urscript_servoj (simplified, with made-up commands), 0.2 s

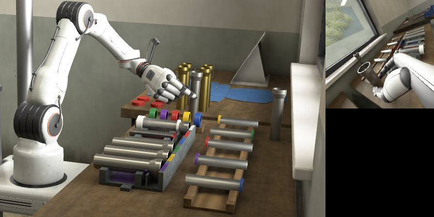R joints -78 26 94 -100 110 159, 438 489 97, 85 23 -47, 26 -97 0, 14, tips 20 41 176, 22 92 178, 10 62 90, -14 59 80, -31 59 73. Torso joints 342. Camera 750 -1450 495, -20 95 -23, 97 22 5
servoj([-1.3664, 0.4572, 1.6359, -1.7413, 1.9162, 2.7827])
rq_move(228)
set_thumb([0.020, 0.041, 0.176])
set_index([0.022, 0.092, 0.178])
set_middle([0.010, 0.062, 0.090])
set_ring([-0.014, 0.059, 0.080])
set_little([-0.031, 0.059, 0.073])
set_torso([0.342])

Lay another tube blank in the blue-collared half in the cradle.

servoj([-1.3675, 0.4253, 1.6066, -1.7632, 1.9561, 2.7094])
rq_move(255)
set_thumb([0.023, 0.063, 0.170])
set_index([0.025, 0.071, 0.171])
set_middle([0.010, 0.063, 0.089])
set_ring([-0.014, 0.061, 0.080])
set_little([-0.030, 0.060, 0.072])
